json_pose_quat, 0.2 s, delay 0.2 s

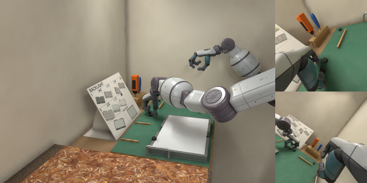R 586 -482 272, 37 3 -93, 92 8 37, 6, tips 24 39 133, 26 77 136, 9 54 93. L 825 -222 24, 0 0 -100, -79 61 0, 13, tips 24 -34 133, 26 -82 135, 8 -54 93. Base. Camera 444 1195 599, 30 -91 -28, -95 -31 -1
{"right": {"position": [0.586, -0.482, 0.272], "rotation": [0.128, 0.665, 0.722, 0.140], "gripper": 0.006, "thumb": [0.024, 0.039, 0.133], "index": [0.026, 0.077, 0.136], "middle": [0.009, 0.054, 0.093]}, "left": {"position": [0.825, -0.222, 0.024], "rotation": [0.000, 0.443, -0.896, 0.001], "gripper": 0.013, "thumb": [0.024, -0.034, 0.133], "index": [0.026, -0.082, 0.135], "middle": [0.008, -0.054, 0.093]}, "base": [0.000, 0.000, 0.000]}

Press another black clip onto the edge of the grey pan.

{"right": {"position": [0.586, -0.482, 0.273], "index": [0.026, 0.076, 0.135], "middle": [0.008, 0.054, 0.093]}, "left": {"position": [0.825, -0.222, 0.015], "index": [0.026, -0.081, 0.135]}}
